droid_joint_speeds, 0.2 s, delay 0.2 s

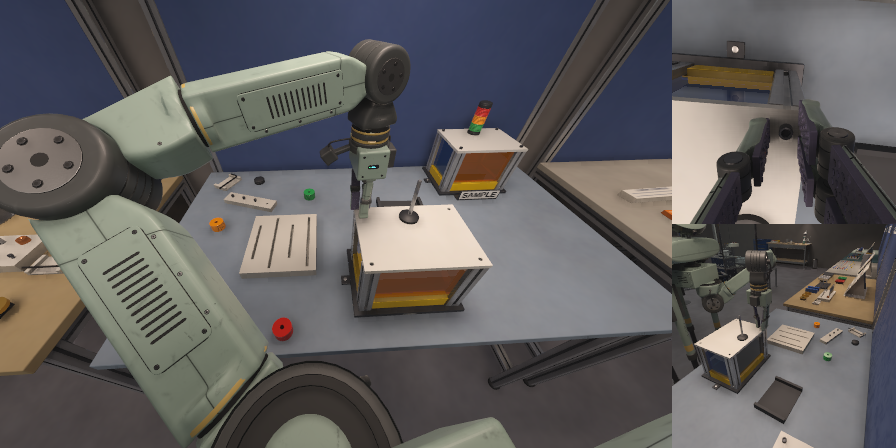R joints -39 119 70 111 55 96 -162, 579 -176 186, 0 0 -100, 99 -13 0, 19. Torso joints 618. Base. Camera 234 -22 501, 69 -19 -70, -27 -96 0

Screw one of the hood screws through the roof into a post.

[0.01, 0.00, 0.01, -0.01, 0.00, 0.01, 0.02, 0.92, 0.000, 0.000, 0.000, 0.00]
